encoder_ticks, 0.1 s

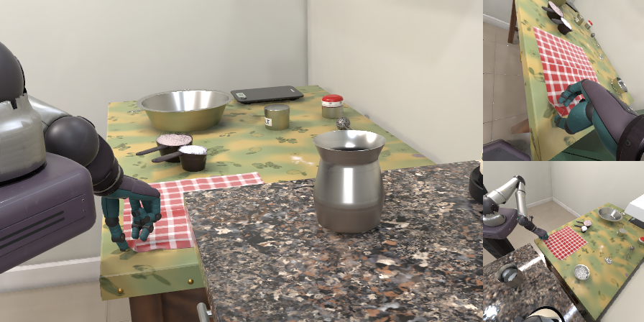R joints -80 85 -51 144 -16 -61 84, 347 73 24, 2 0 -100, 100 8 2, 27, tips 15 26 124, 24 68 125, 6 69 125, -10 41 66, -21 39 60. Torso joints 697. Camera -343 -652 483, 77 55 -32, 56 -82 -5
1141,3019,1471,3688,1871,1358,3006,27,15,26,124,24,68,125,6,69,125,-10,41,66,-21,39,60,697

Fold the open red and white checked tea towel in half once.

1154,3026,1501,3678,1904,1359,2983,28,15,26,124,24,68,125,6,69,125,-10,41,65,-21,39,60,698
